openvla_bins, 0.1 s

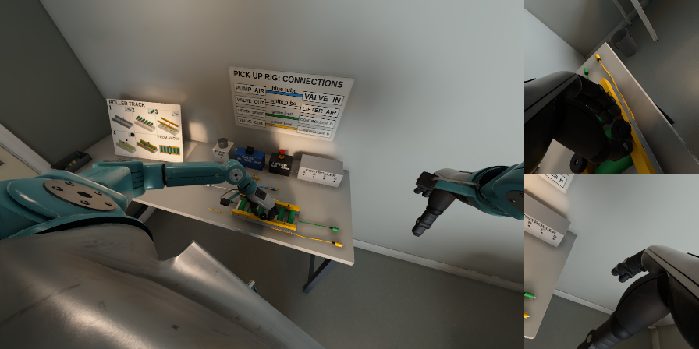R 336 72 370, 0 68 73, 57 -60 56, 96, tips 15 -12 123, 21 106 124, 4 106 125. L 3 154 665, -2 68 74, -97 -20 16, 34, tips 16 -22 124, 24 -71 125, 6 -71 125. Base. Head 35 47. Camera 667, 0 -68 -73

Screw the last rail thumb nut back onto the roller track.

128 128 128 128 128 128 255 128 128 128 128 128 128 128 128 128 128 128 128 128 117 115 89 128 128 128 128 128 128 128 128 128 128 128 128 128 128
